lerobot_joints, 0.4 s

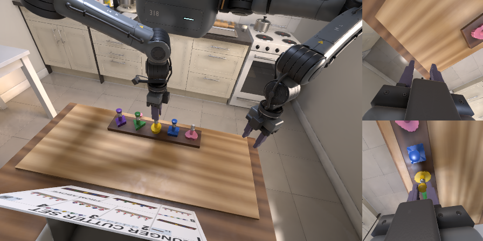R joints 90 6 -112 114 -69 -9 108, 309 1 120, 0 0 -100, 100 -4 0, 22. L joints 107 68 -127 118 -69 -4 88, 380 370 158, 0 0 -100, -76 -65 0, 42. Torso joints 620. Base. Camera 828 133 604, -73 -4 -69, -16 98 11
{"right_j1.pos": 89.5, "right_j2.pos": 6.5, "right_j3.pos": -112.3, "right_j4.pos": 114.0, "right_j5.pos": -69.4, "right_j6.pos": -9.3, "right_j7.pos": 108.5, "right_grip.pos": 23, "left_j1.pos": 107.3, "left_j2.pos": 68.1, "left_j3.pos": -126.8, "left_j4.pos": 118.3, "left_j5.pos": -68.8, "left_j6.pos": -3.9, "left_j7.pos": 87.6, "left_grip.pos": 45, "t1.pos": 619.9, "forward.pos": 0.0, "left.pos": 0.0, "turn_left.pos": 0.0}

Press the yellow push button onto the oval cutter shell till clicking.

{"right_j1.pos": 87.7, "right_j2.pos": 6.3, "right_j3.pos": -113.6, "right_j4.pos": 112.4, "right_j5.pos": -68.2, "right_j6.pos": -10.9, "right_j7.pos": 107.0, "right_grip.pos": 13, "left_j1.pos": 107.3, "left_j2.pos": 68.2, "left_j3.pos": -126.8, "left_j4.pos": 118.4, "left_j5.pos": -68.9, "left_j6.pos": -3.9, "left_j7.pos": 87.6, "left_grip.pos": 45, "t1.pos": 619.9, "forward.pos": 0.0, "left.pos": -0.1, "turn_left.pos": 0.0}
